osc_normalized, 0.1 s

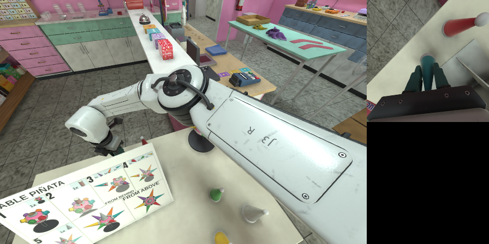R 825 367 883, 0 0 -100, -50 -86 0, 31. Base. Head -20 52. Camera 513 170 1399, 58 -21 -79, -34 -94 0

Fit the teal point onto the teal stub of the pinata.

[-0.003, -0.029, 0.066, 0.000, 0.000, 0.000, 1.00, 0.000, 0.000, 0.000, 0.000, 0.000]
